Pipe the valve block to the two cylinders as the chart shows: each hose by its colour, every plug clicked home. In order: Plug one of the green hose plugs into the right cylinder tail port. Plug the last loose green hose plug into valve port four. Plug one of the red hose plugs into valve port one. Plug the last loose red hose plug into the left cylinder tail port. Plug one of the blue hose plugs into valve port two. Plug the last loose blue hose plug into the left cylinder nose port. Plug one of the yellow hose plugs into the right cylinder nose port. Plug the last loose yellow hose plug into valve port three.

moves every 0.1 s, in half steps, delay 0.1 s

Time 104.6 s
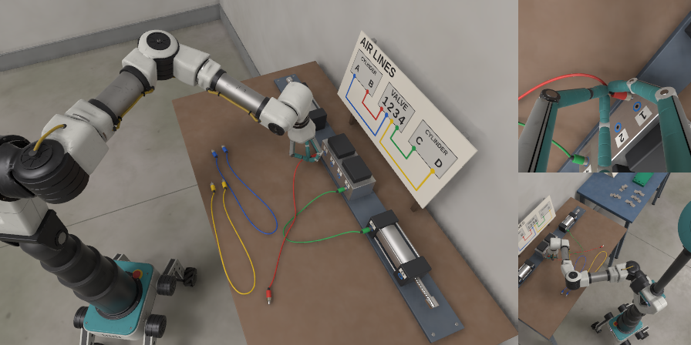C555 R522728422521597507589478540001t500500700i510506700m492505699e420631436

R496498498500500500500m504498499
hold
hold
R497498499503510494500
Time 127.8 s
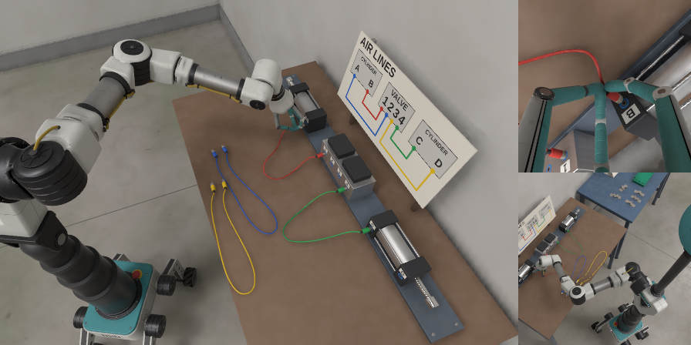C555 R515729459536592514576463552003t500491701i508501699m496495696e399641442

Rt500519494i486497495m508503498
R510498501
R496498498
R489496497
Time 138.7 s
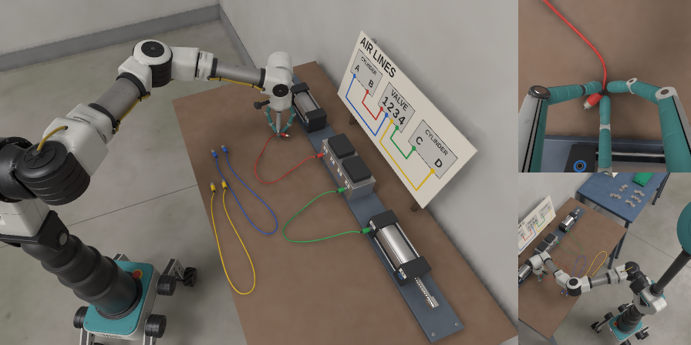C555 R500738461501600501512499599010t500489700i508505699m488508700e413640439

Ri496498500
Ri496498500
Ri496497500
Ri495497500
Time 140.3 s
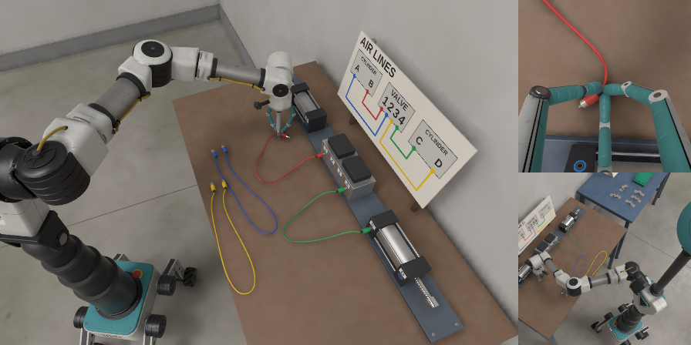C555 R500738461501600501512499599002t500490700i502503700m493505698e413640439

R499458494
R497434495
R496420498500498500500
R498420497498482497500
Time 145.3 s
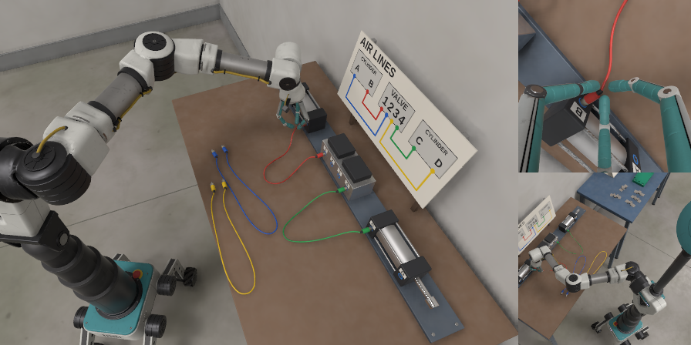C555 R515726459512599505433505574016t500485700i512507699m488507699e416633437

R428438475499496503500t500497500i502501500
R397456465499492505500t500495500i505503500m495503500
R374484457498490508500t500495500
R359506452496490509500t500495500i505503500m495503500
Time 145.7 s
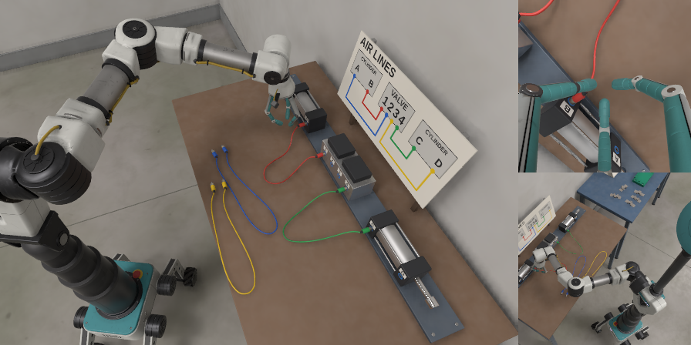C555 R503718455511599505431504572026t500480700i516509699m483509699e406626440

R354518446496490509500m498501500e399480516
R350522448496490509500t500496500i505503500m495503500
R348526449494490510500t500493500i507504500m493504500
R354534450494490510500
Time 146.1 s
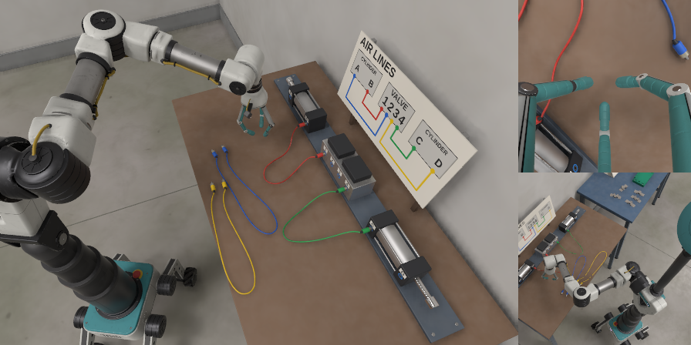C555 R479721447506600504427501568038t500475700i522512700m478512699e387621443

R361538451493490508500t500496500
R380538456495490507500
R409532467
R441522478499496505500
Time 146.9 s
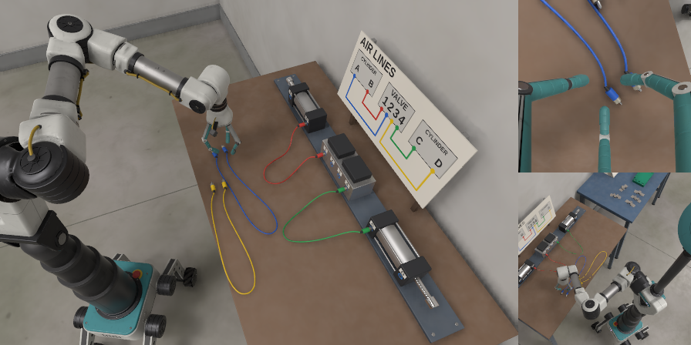C555 R452730437500600501422499563049t500469700i527515699m473515699e365623443

hold
R501514506t500504500i497498500m503499500e511510503
R505532513t500505500i496498500m504498500e515520505
R504548516t500505500i496498500
R501550513t500505500i496498500m504498500
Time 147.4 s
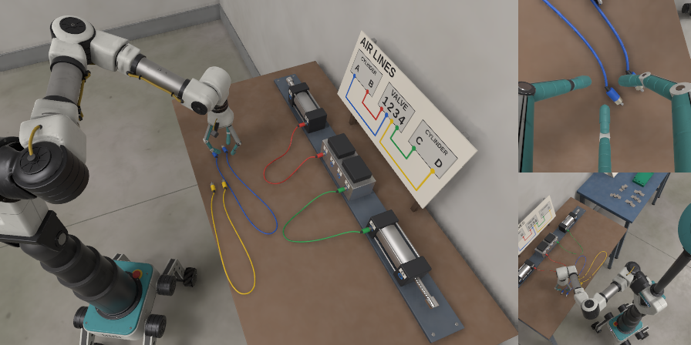C555 R453733438500600501422499563041t500474700i524513699m476514699e366624443

R500534507t500504500i496498500m504498500
Rm504498500
R497504499t500504499i495497499m505497499
Rt500501500i499499500m501499500
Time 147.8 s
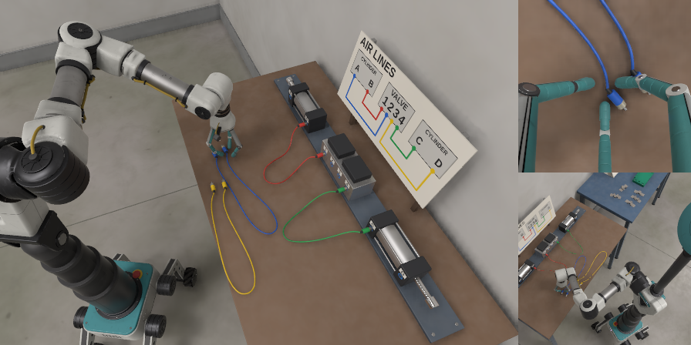C555 R453739440499600501422499563032t500478700i519511699m481511699e368628444

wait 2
R496496498t500501500i499500500m501500500
R494496497t500505498i493496498m506496498
Rt500502500i498499500m501499500
Rt500504501i497498501m502498501
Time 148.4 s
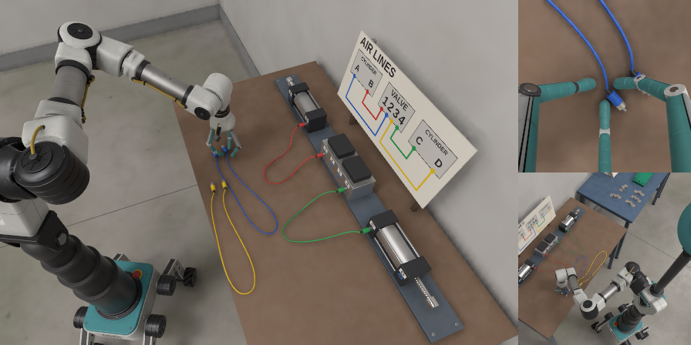C555 R453739440500600501422499563025t500481699i516510699m484510699e368628444

Rt500502501i498499501m501499501
Rt500505500m503498500
Rt500506500i495497500m504498500
Rm504498500
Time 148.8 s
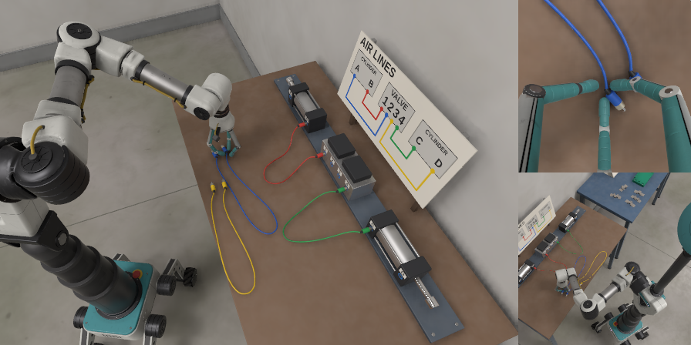C555 R453739440500600501422499563018t500485700i513507699m486508699e367628444

Rt500505500i496498500m504498500
Rt500505500i495497500m500501500
Rt500505500i499500500
Rt500505500
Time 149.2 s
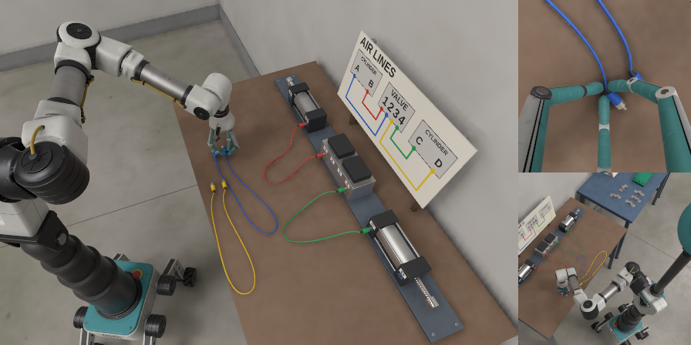C555 R453739440500600501422499563009t500492700i510505700m488506700e367628444

Rt500503499i494497498m505498499
Rt500506497i489493496m510494497
Rt500509496i485491494m514492495
hold
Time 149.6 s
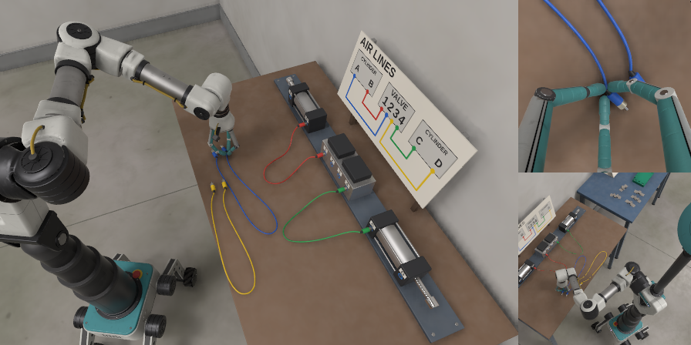C555 R453739440500600501422499563006t500495699i509505700m489506699e367628444

Rt500505498i490494496m505499498
hold
Rt500506498i490493496m505498498
Rm506498498
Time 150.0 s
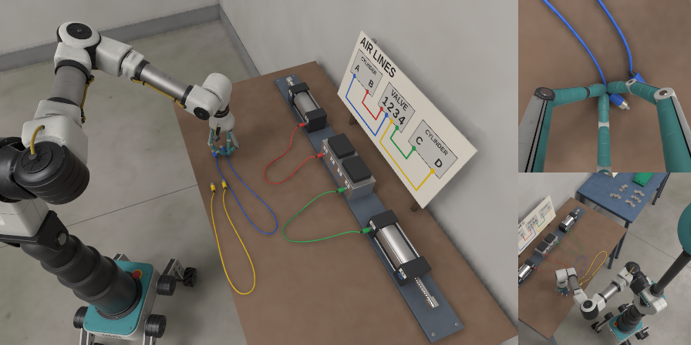C555 R453739440499600501422499563002t500496699i508505700m492503698e367628444

Ri489493496
hold
R499488498m507498498
R500470496
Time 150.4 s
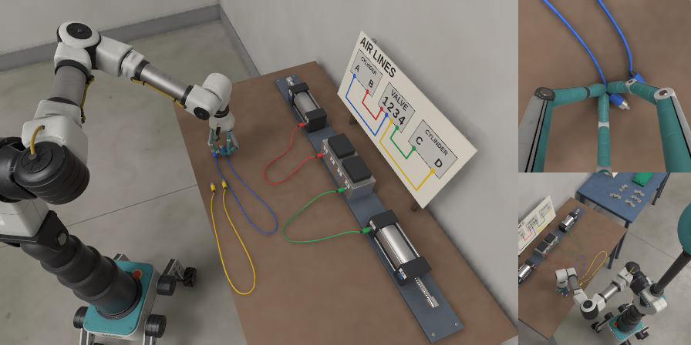C555 R453739440499600501422499563002t500496699i508505700m492503698e367628444

R505446493500504500500t500507497i488492495
R514424488500510500500m507497497
R534424478502528499500e535452496
R559444466504550502500t500508497m508497497
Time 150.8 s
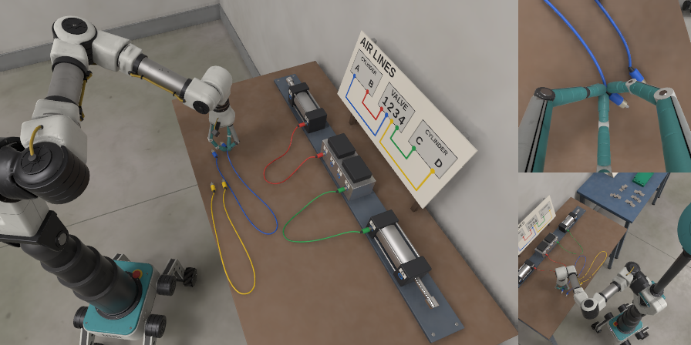C555 R454730439500600501424499565002t500496699i508505700m493503698e367624443

R582468453505570504500i487492495
R594484446505582504500
R601492442505588501500
R602494444507590500500m508497497
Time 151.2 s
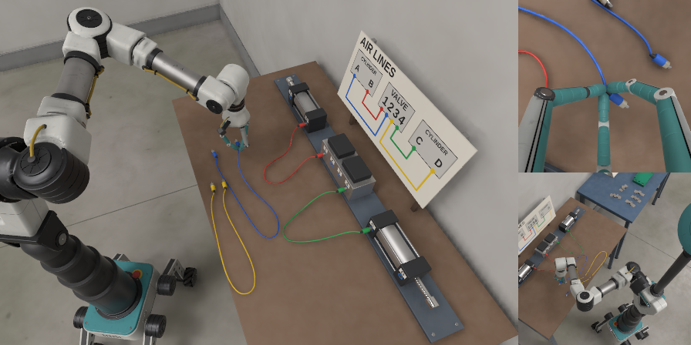C555 R467725432499600504454496589002t500496699i508505700m493503698e380619443

R603494446507592500500
R603492446508592498500
R601492447508592498500
R600490445507592496500
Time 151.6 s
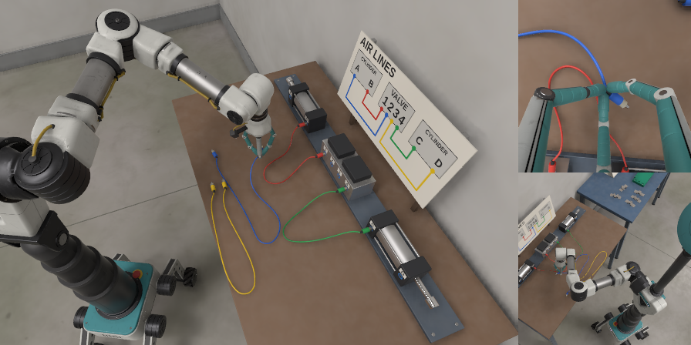C555 R484725424502600508505492600002t500496699i508505700m493502698e397620442

R598488446507590496500
R598490446506590494500
R596492447506590494500
R596492447506592494500t500505498i490494496m504499499
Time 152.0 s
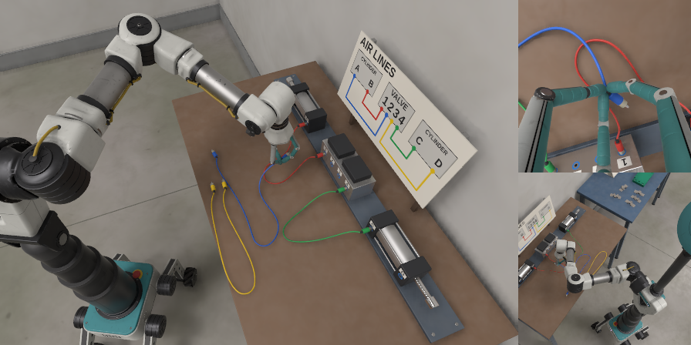C555 R501723416508599509553488584001t500496699i508505700m494502698e411621438

R598498453503584494500
R597510465503570494500
R586520481501550495500
R570524497502530496500
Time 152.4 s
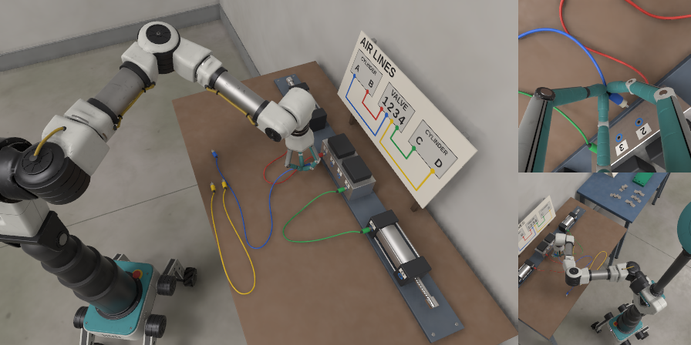C555 R518724410514599506584485552001t500496699i508505700m493502698e423624434

R546520504
hold
hold
hold
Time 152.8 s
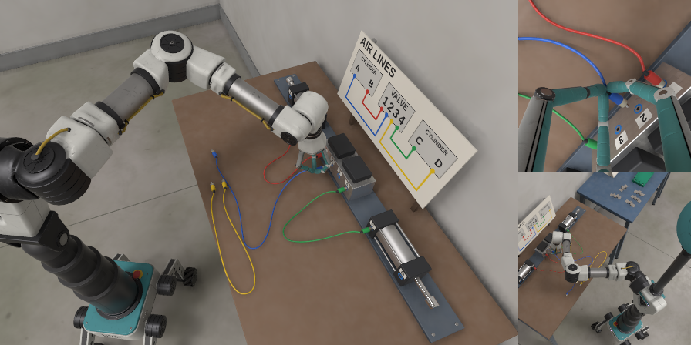C555 R526728410515599505588484544001t500496699i508505700m493502698e429628430

hold
hold
R504498502500496500500t500506498i488493496m506499498
R513500506498492501500t500507497
R521502509499490503500i488493495
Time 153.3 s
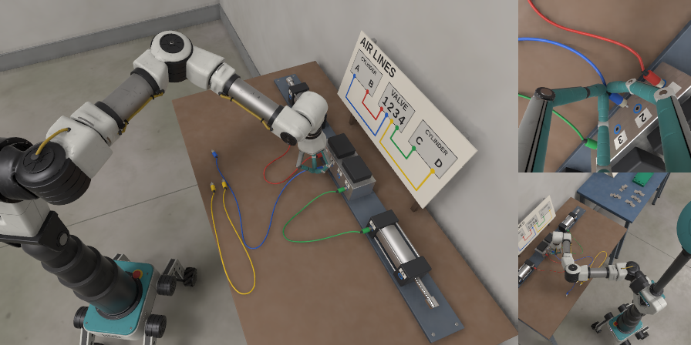C555 R527728410516599505588484544001t500496699i508505700m493502698e430629430

R526500508499490503500m506498498
R524498509501492502500
R523494508
R523494508
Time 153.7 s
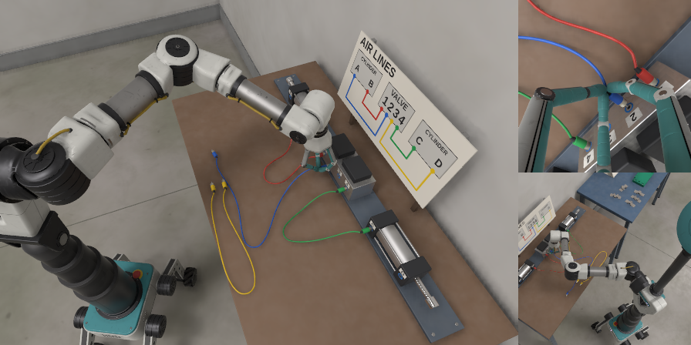C555 R530728412514599505586486549001t500496699i508505700m493502698e433630428

R525494507i487493495m507499498
R527496507t500510496i486493494m508499497
R528496509t500513496i485494494m509499497
R523496508i484494494m509500497
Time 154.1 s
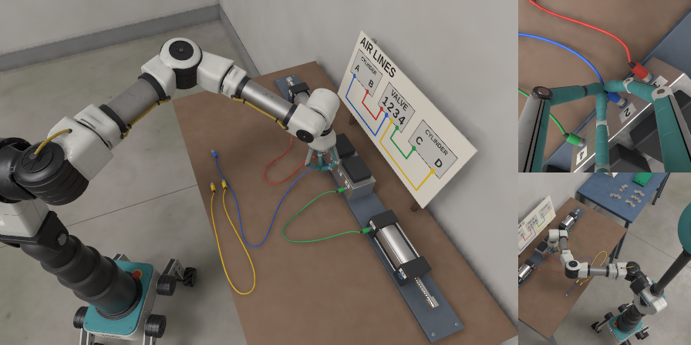C555 R533728413513599506586486550002t500492699i508501700m494498697e436631426

R516496504t500515495
R505498501
R495500499i485497494
R486500496
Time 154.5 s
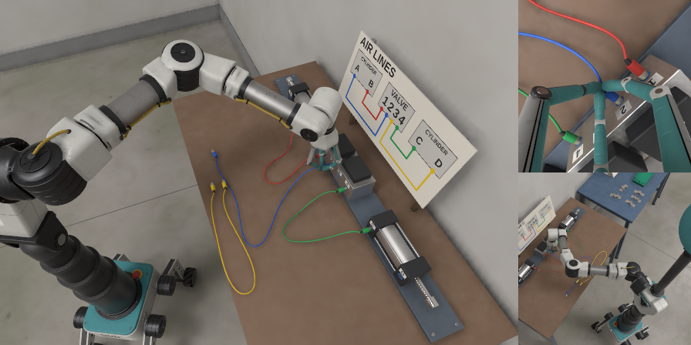C555 R534728414512599505586486550004t500490700i507498699m494496697e438631424

R484502496
R486500496
hold
hold
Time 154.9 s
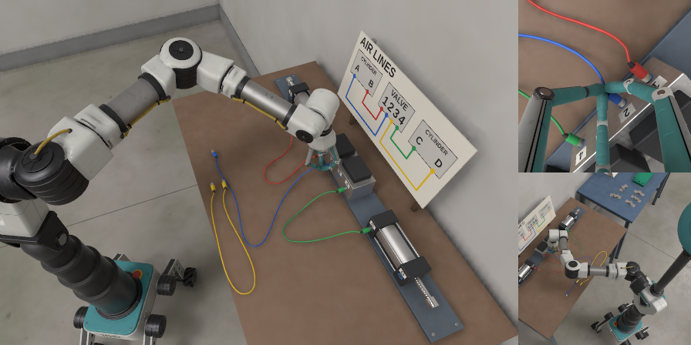C555 R533728413514599506586485550000t500495699i507503699m494500697e436631426

hold
hold
Rt500508497i488493495m507499498
R495494496t500503498i493496497m504501499
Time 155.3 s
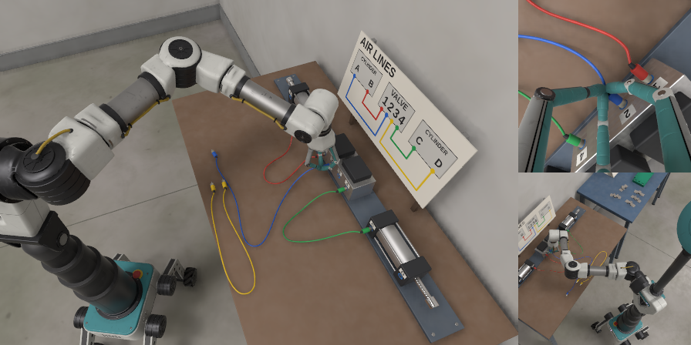C555 R532728413514599506585485550000t500496699i507504699m494500697e435630427

R495492496t500491500i504502500m495506502
R493484495t500494501i502501500m497504502
R487462494t500488501i507503500m492507502
R474440494500496500500t500496501i504502500m496503501
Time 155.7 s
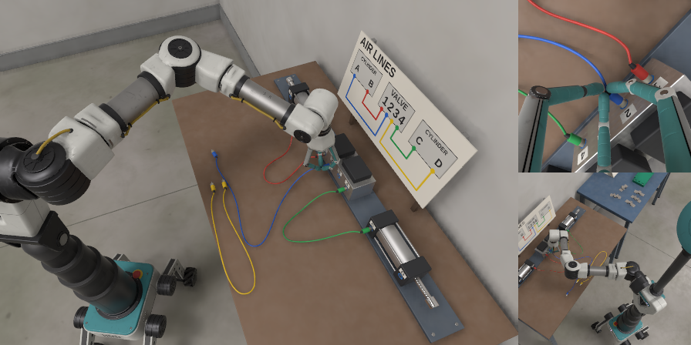C555 R532728413514599506585485550007t500490699i509505699m492505699e434630427

R442432499498478501500t500492500i507504500m493504500
R407436507498456504500t500490500i509505500m491505500
R376456520496432505500t500488500i511506500m489506500e424452537
R355476532496414505500t500499500i501501500m499501500e410458540
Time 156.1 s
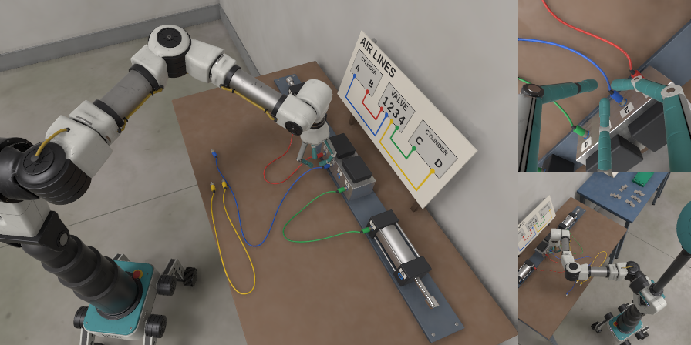C555 R525718413513599507580486558026t500480699i516509699m484510699e428623430

R346492537494404506500t500498500i502501500m498501500e405468539
R344500537493400504500t500497500i503502500m497501500e396474536
R346504537493398504500t500493500i506503500m494503500
R347508539493396504500t500496500
